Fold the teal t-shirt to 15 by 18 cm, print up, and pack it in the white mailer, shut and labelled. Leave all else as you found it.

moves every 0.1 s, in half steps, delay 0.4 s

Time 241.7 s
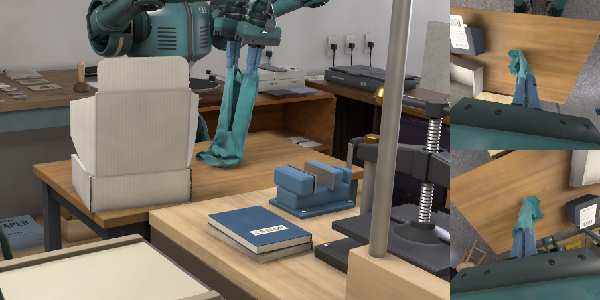C516 R516578712487599504411490456003e449527708 L504577736496599487589510544004e565527791

hold
hold
hold
hold
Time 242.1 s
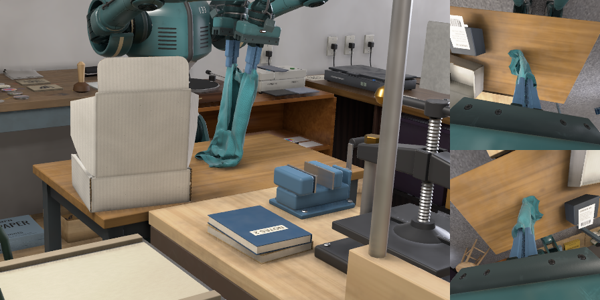C516 R516578712486599504411490456003e449527708 L504577736496599487589510544004e565527791

hold
R513508506501498498500 L512508508e507496512
R525518514502498497500 L522518514501498498500e514500519
R530522520502498497500 L529522519502498497500
R529524519501498496500 L526522519502498497500
R529524519501498496500 L526522519502498497500
R530522517502498497500e522510514 L527524517502498497500
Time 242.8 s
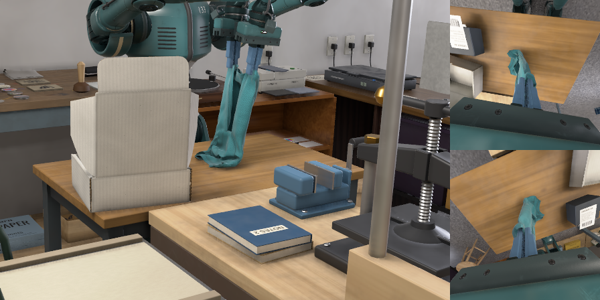C516 R519580713487599505411491455003e451528709 L506579738496599487589509545004e566526793

R530524517502498497500 L527524517502498497500
R528526516502498497500 L527526517502498497500
R527528517503498495500 L525526516501498496500
R530526517 L525526516502498497500
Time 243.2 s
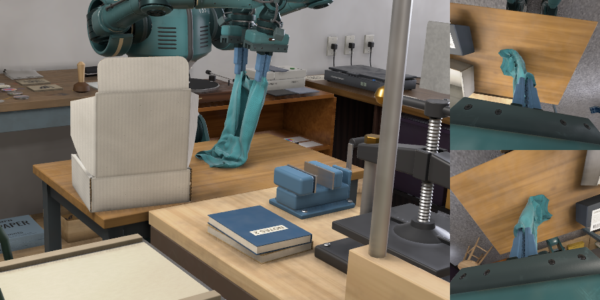C516 R525585717490599506412494454003e456531711 L512584742499599489588506546004e570529797

R530528517501498496500 L527528517502498497500
R530528517501498496500 L527530517502498497500
R527530517502498497500 L525530516502498497500
R527530517502498497500 L525530516502498497500
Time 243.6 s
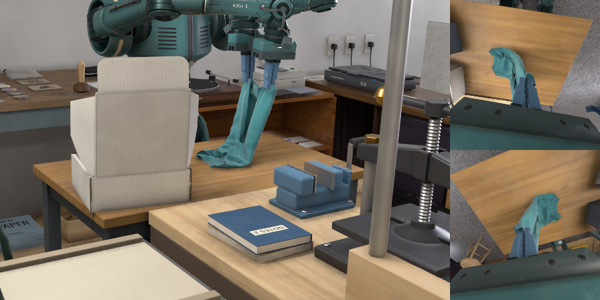C516 R531590720492599508412497452003e461535713 L517590745502599490588503547004e573532801

R528532516502498497500 L527530517502498497500
R528532516502498497500e521516519 L527532517502498497500e510508518
R528534516502500497500 L525534516502498497500
R530534517502498494500 L525534516502498497500
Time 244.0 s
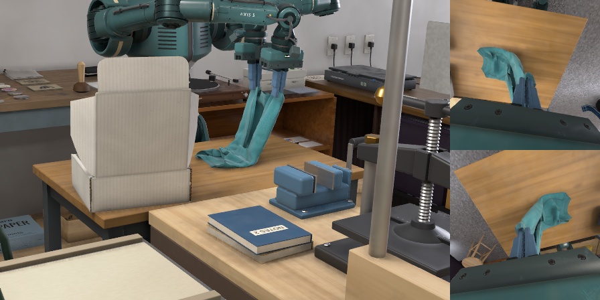C516 R537597724494599508413499451003e465539716 L523596748504600491587501549004e576536805

R528536516 L525536516502498497500
R526534515502498497500 L523534515501498496500
R517522511 L515520510
L505506503501500498500
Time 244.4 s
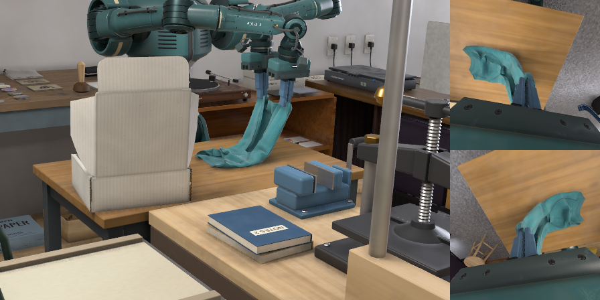C516 R543604727497599510414502450003e470544720 L529603752506600493587498550004e578538809

L500500500
hold
hold
hold
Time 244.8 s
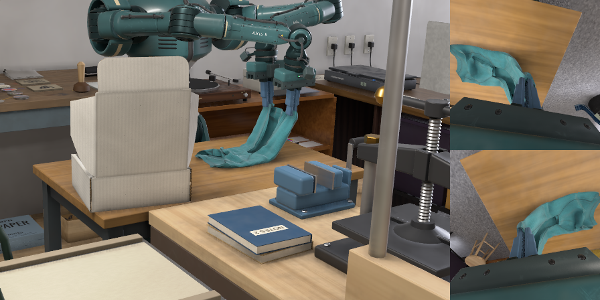C516 R547609729498599511414504449003e473548723 L532608754508599493586496551004e580541811

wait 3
R490492493501500498500 L490492493501498498500
R480484487502500497500 L478484486
R471484481503498495500 L470484480503498495500
R470488480503498495500 L470490480503498495500
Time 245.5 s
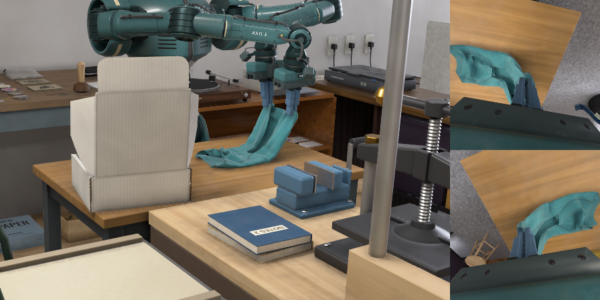C516 R547609729498599511414504449003e473548723 L532608754509599494586496551004e580541811

R470492480504498493500e459484461 L470494480504498493500
R470496480504498493500 L468496479504500493500
R466498478504500493500 L464498479504500493500e466484447
R463498476505500492500 L463500476505500492500
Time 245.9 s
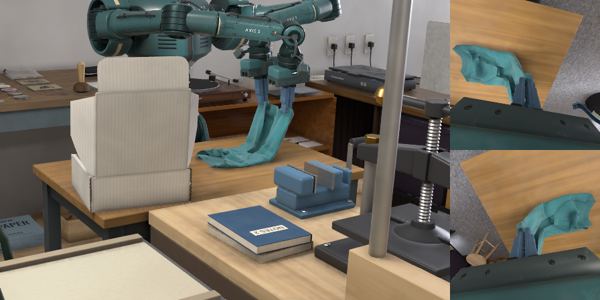C516 R542606726501599512415508449003e466545716 L527605751512599496585492552004e576538803

R460502474507500490500 L460504474507500490500
R456510472509500489500 L456508472507500490500
R454516468510500488500 L454516468509500487500
R452522467510500485500e428516460 L452522467510500485500
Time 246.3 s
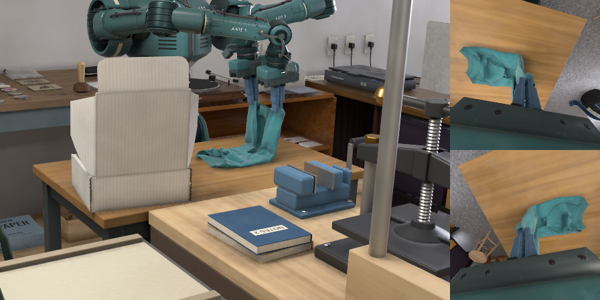C516 R535605721507599515416514448003e456543707 L519605746518598499584485552004e569535791

R453526469510500485500 L453526469507500485500
R458526473509500487500 L458526473506500487500
R465526477508500488500 L465526477508500488500
R469528478507500490500 L468528479508500488500
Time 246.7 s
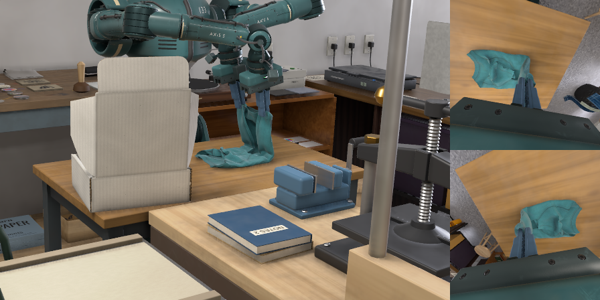C516 R525608715517596522418526450003e441546699 L510608740527596506582474550004e556536776

R471530481507500490500 L471530481507500490500
R473530483507500490500 L475532484507500490500
R477532485507500490500 L478532486507500490500
R478534486507500490500 L478532486504502491500
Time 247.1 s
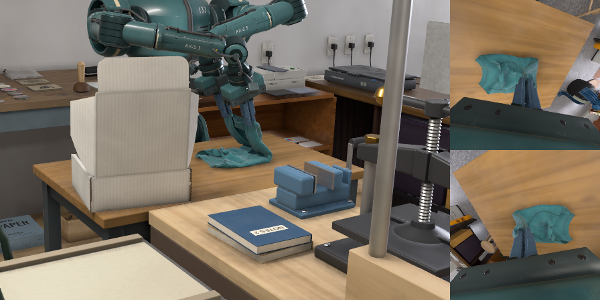C516 R516614710525593527420536451003e429552694 L501613735536593511579464549004e543540766

R482534488505500492500e473522497 L480532487504502491500
R484532487505500492500e475516498 L483532489505500492500
R486530489505500492500e475522498 L485532490505500492500e458520484
R485528490505500492500 L487530491505500492500
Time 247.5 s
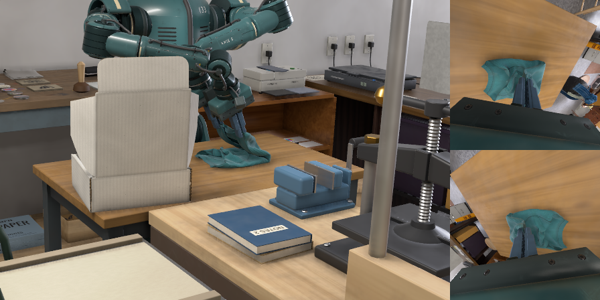C516 R511621707532589531423544453003e420559692 L496620731543589515576456547004e533545761

R487528491505500492500 L487528491504500493500
R490528493505500492500 L490530493504500493500
R493528493504500493500 L492530495504500493500
R493526496504500493500 L493526496503500492500
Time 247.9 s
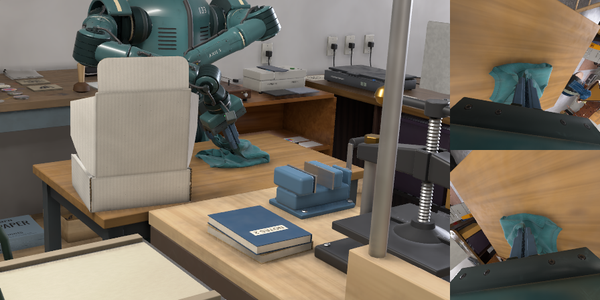C516 R508628704537586535426550455003e415563692 L493627729548586518573449545004e524550757

R495518497 L497516498
hold
hold
hold
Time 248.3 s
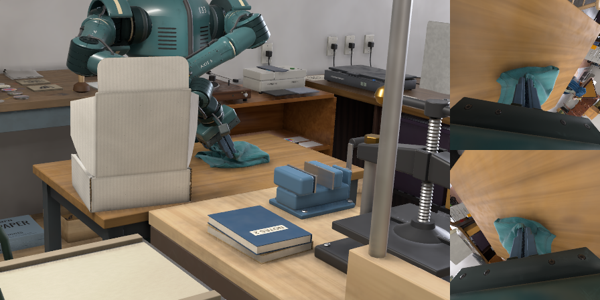C516 R506634703542583538429556457003e411569693 L491633728553582521570444544004e517556756

hold
hold
hold
hold
hold
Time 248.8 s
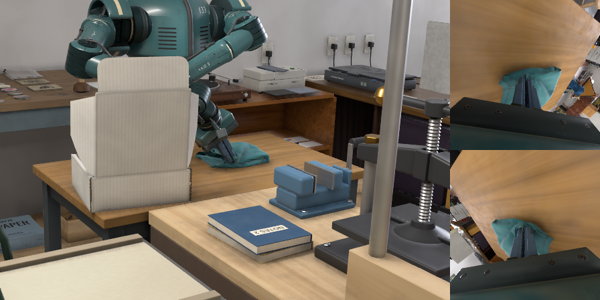C516 R505634703542582538430556457003e411569693 L491634728553582521570444544004e517556756

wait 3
R497500498501500498500e500502500 L495502497501500498500e500524500
R492502495502500497500e490500501 L490502493502500497500e497544501
R490504493 L493504493e494540501
R492502495501500498512 L494502494501500498511e494532501
R496500495 L495500497e499522502
R495500497499500502518 L495500497500500500513
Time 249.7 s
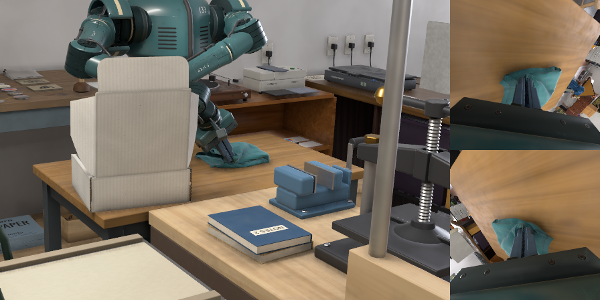C516 R505634702543581539430557457003e410569693 L490634727554582522570443543004e517561756

R495496497 L495498497499502502500
R495494497498500503503 L495494497498502503503
R495492497497500505500 L495492497497500505500
R492488495496500507503 L493486493496500507503
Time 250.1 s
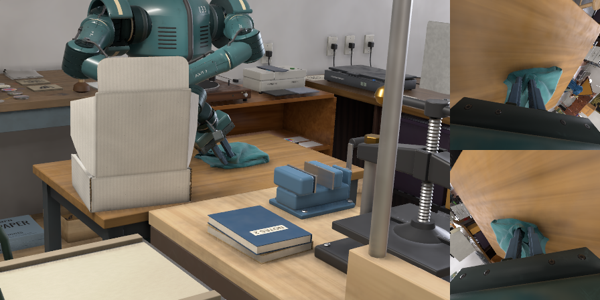C516 R503635701544581539430558457024e409570693 L488634726554581522569442543023e516566757

R488480492493500510500 L489480491493500510500
R488474492492500512500 L488474492492500512503
R492472495491500513500 L490472493491498513500
R493472496491500513506 L493472496491498513503
